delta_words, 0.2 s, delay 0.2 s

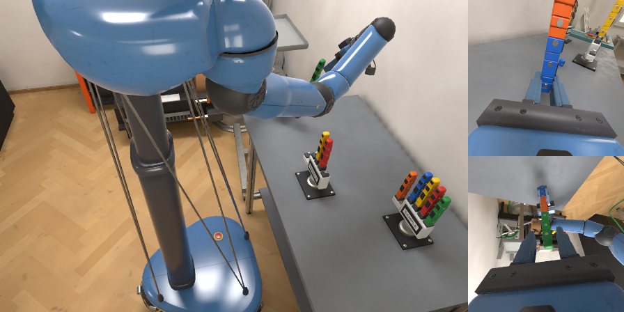R 356 630 1058, -40 81 43, -74 -1 -67, 42. L 287 902 1135, 66 21 -73, -74 0 -67, 22. Base. Camera 1770, 1 72 70, 100 -1 0

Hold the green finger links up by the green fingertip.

R left 22 down 1 away 24 L right 0 tipaway 0 close 22 B500500500
